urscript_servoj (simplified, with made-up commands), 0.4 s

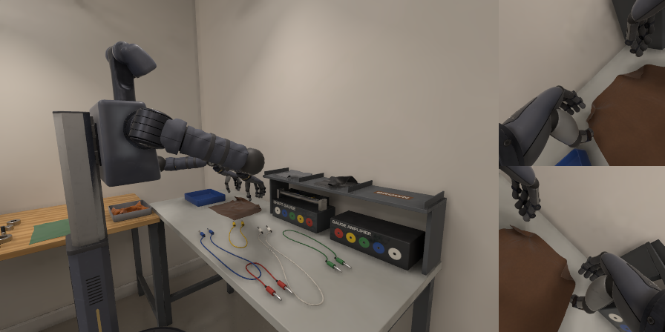R joints 68 21 -90 85 30 -62 70, 619 -20 82, 8 0 -100, 98 16 8, 44, tips 15 17 124, 21 76 125, 4 77 125, -13 77 122, -27 79 109. L joints 44 37 -53 91 32 -60 34, 627 179 83, 8 0 -100, -97 21 -8, 44, tips 15 -18 124, 21 -76 125, 4 -76 125, -13 -77 122, -28 -79 109. Torso joints 782. Base. Camera -144 -950 432, 61 77 -15, 78 -62 -2
right: servoj([1.1864, 0.3603, -1.5708, 1.4872, 0.5299, -1.0841, 1.2274])
right: rq_move(138)
right: set_thumb([0.015, 0.017, 0.124])
right: set_index([0.021, 0.076, 0.125])
right: set_middle([0.004, 0.077, 0.125])
right: set_ring([-0.013, 0.077, 0.122])
right: set_little([-0.027, 0.079, 0.109])
left: servoj([0.7682, 0.6379, -0.9295, 1.5964, 0.5568, -1.0393, 0.6015])
left: rq_move(139)
left: set_thumb([0.015, -0.018, 0.124])
left: set_index([0.021, -0.076, 0.125])
left: set_middle([0.004, -0.076, 0.125])
left: set_ring([-0.013, -0.077, 0.122])
left: set_little([-0.028, -0.079, 0.109])
set_torso([0.782])
set_base([0.000, 0.000, 0.0000])

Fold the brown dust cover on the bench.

right: servoj([1.1926, 0.3809, -1.5807, 1.5410, 0.6082, -1.1305, 1.2299])
left: servoj([0.7532, 0.6672, -0.9293, 1.6523, 0.6068, -1.1176, 0.6147])
left: rq_move(138)
left: set_thumb([0.015, -0.017, 0.124])
left: set_little([-0.027, -0.079, 0.109])
